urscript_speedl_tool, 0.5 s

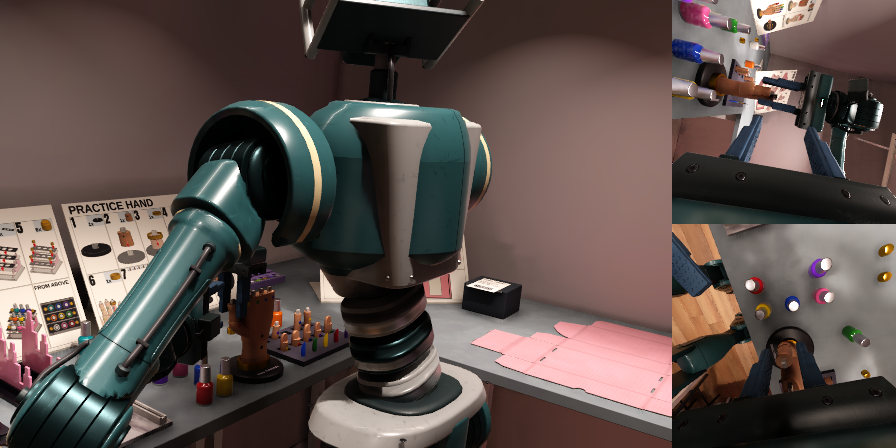R -159 384 1160, 0 100 0, -80 0 60, 32. L -172 344 1045, 26 0 97, 0 -100 0, 56. Base. Camera 527, 1 18 98, 100 -7 0

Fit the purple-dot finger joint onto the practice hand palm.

speedl(in_tool([-0.002, 0.006, -0.059, 0.00, 0.00, 0.00]), a=5) # right
rq_move(181) # right
speedl(in_tool([0.000, 0.000, 0.000, 0.00, 0.00, 0.00]), a=5) # left
rq_move(125) # left
set_base([0.000, 0.000, 0.000])
